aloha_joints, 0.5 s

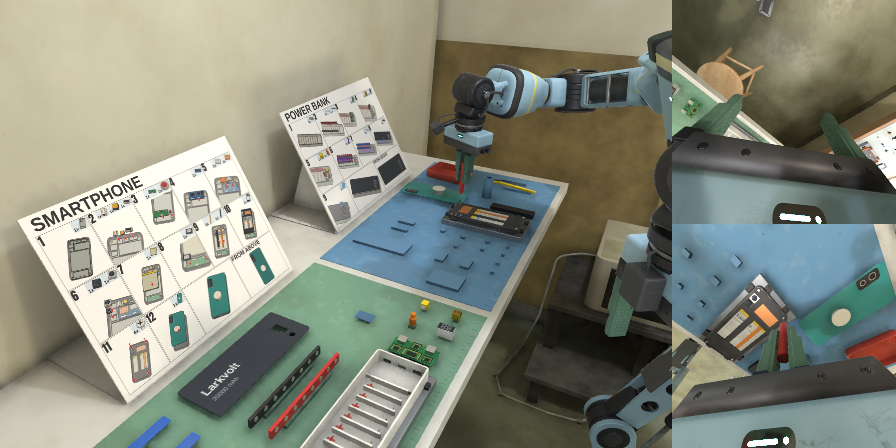R joints 66 64 -46 111 -106 99 -5, 437 -379 919, 0 -1 -100, 68 -74 0, 11. L joints 124 93 -90 138 -80 100 -119, 290 389 1041, 0 0 -100, -25 97 0, 110. Torso joints 453. Base. Camera 530 855 1418, 15 -87 -46, -98 -17 0
[2.168, 1.626, -1.565, 2.414, -1.399, 1.740, -2.081, 1.00, 1.158, 1.124, -0.802, 1.931, -1.850, 1.720, -0.081, 0.10, 0.453, 0.000, 0.000, 0.000]

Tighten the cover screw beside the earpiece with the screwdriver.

[2.160, 1.624, -1.573, 2.413, -1.406, 1.734, -2.081, 1.00, 1.105, 1.107, -0.747, 1.925, -1.871, 1.736, 0.882, 0.06, 0.455, 0.000, 0.000, 0.000]
